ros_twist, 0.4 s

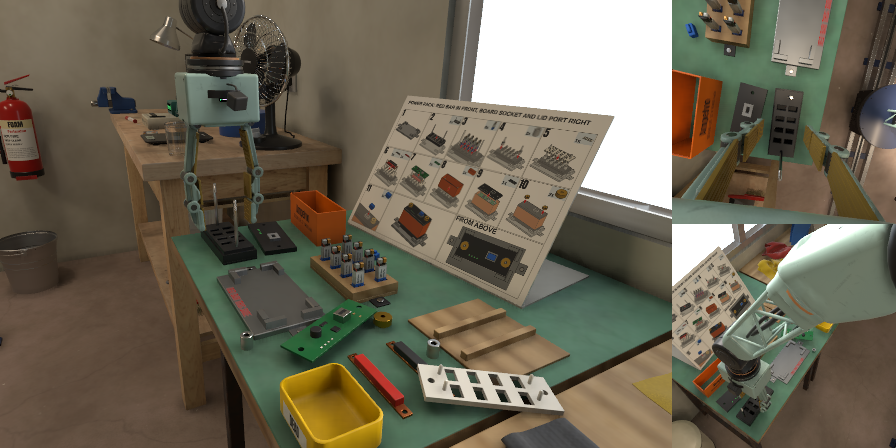R 814 31 66, 0 0 -100, -100 -2 0, 80. Camera 620 -736 325, 46 82 -34, 88 -48 2

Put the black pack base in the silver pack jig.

twist: {linear: {x: -0.002, y: -0.013, z: -0.056}, angular: {x: -0.01, y: 0.01, z: 0.00}}
gripper: {position: 0.072}
